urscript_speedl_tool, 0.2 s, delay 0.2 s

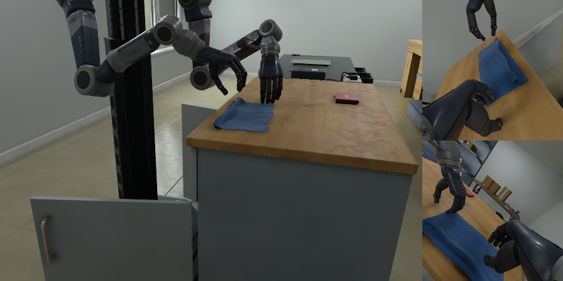R 61 212 1006, 33 95 -2, 94 -33 -3, 26, tips 15 26 125, 21 68 126, 4 67 126, -12 68 121, -28 70 109. L 185 285 1200, 0 100 4, 9 -4 100, 42, tips 15 -18 124, 21 -75 125, 4 -75 125, -12 -77 122, -28 -79 110. Camera 1151, 0 35 94, 100 -1 0

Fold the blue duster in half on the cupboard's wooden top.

speedl(in_tool([0.201, 0.100, 0.066, 0.06, 0.04, -0.15]), a=5) # right
rq_move(184) # right
set_thumb([0.000, 0.000, 0.000]) # right
set_index([0.000, 0.000, 0.000]) # right
set_middle([0.000, 0.000, 0.000]) # right
set_ring([0.000, 0.000, 0.000]) # right
set_little([0.000, 0.000, 0.000]) # right
speedl(in_tool([-0.041, -0.006, 0.000, 0.01, 0.03, 0.13]), a=5) # left
rq_move(141) # left
set_thumb([0.000, 0.000, 0.000]) # left
set_index([-0.004, -0.005, 0.005]) # left
set_middle([0.000, 0.000, 0.000]) # left
set_ring([0.000, 0.000, 0.000]) # left
set_little([0.000, 0.000, 0.000]) # left
